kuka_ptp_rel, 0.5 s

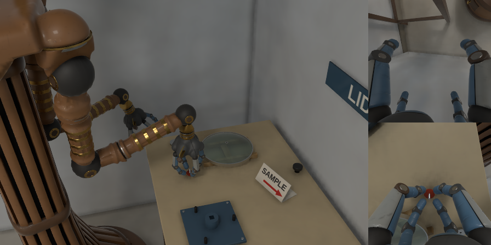R joints 74 -19 -72 117 -19 -109 -98, 486 -161 836, 1 0 -100, 4 100 0, 33, tips 0 -27 179, 26 0 179, 0 26 179, -26 0 179. L joints 9 -13 10 104 14 -74 6, 503 347 701, 33 -10 -94, -85 -45 -25, 195, tips 0 110 179, 110 0 179, 0 -110 179, -110 0 179. Torso joints 470. Base. Camera -99 -1219 1911, 39 72 -57, 86 -50 -5

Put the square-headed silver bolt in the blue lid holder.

R: PTP_REL {A1 0.28, A2 0.22, A3 -0.39, A4 -0.20, A5 0.08, A6 -0.18, A7 0.10}
R: GRIP(22.3)
R: SET_thumb({thumb_x 0.0, thumb_y 6.0, thumb_z -0.2})
R: SET_index({index_x -4.9, index_y 0.0, index_z 0.0})
R: SET_middle({middle_x 0.0, middle_y -5.3, middle_z 0.0})
R: SET_ring({ring_x 5.3, ring_y 0.0, ring_z 0.0})
